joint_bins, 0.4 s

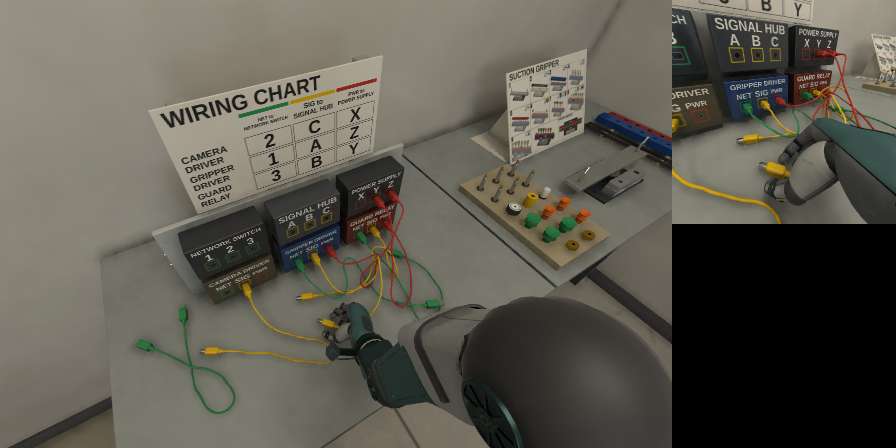R joints -74 31 139 -43 55, 160 479 14, -36 55 -75, 84 54 0, 16, tips 16 25 125, 15 69 125, 6 43 74. Torso joints 598. Base. Head 53 49. Camera -13 235 698, 40 53 -75, 79 -61 0

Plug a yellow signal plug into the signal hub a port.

128 127 128 130 128 27 128 133 128 128 124 128 128 128 128 128 128 128 128 128 128
